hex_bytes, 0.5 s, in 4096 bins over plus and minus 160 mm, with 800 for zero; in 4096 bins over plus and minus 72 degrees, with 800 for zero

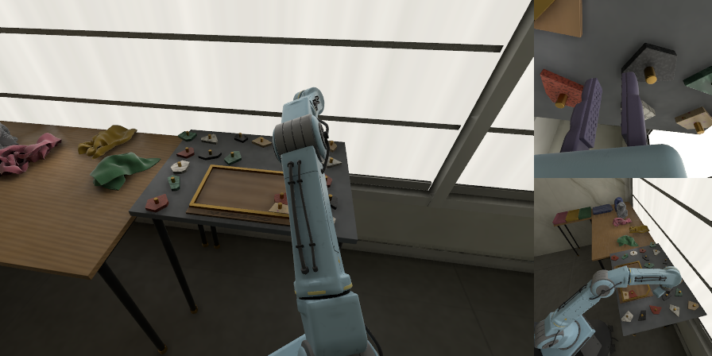R 130 540 777, -1 100 -1, -26 0 96, 21. Base. Head -27 40. Camera 1446, 0 64 77, 100 0 0

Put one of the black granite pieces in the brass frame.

69797D8747F87ED935B57800800800800800
